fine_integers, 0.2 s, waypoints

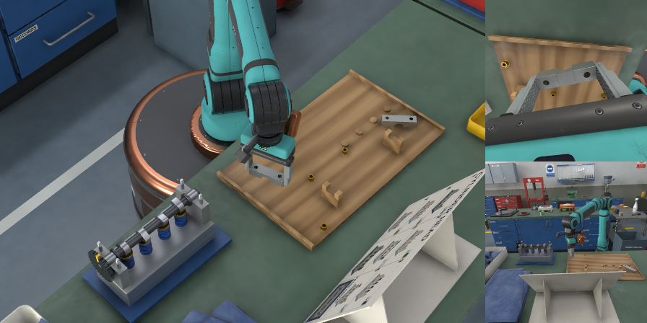R 415 -495 119, 0 0 -100, -100 4 0, 86. Camera 888 -1549 1533, -29 57 -77, 90 43 -2
41513,-49473,11893,-21788,22607,34,8561

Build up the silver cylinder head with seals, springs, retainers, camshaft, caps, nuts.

37306,-54312,15265,-20537,23781,12,7564
